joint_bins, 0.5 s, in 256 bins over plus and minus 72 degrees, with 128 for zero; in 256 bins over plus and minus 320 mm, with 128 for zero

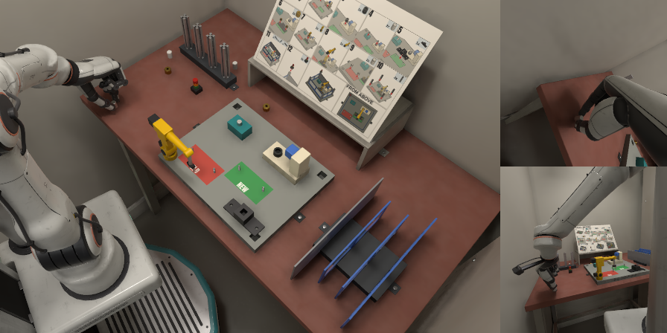R joints -74 -2 129 -66 44 56, 292 423 34, 18 -19 -97, 74 68 1, 1, tips 21 49 176, 23 79 178, 9 62 98, -14 57 88, -29 56 79. Torso joints 425. Base. Camera 212 -477 956, 28 45 -85, 85 -52 0

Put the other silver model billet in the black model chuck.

152 109 137 141 125 103 0 128 128 128 128 128 128 128 128 126 128 129 126 128 129 126 128 128 128 128
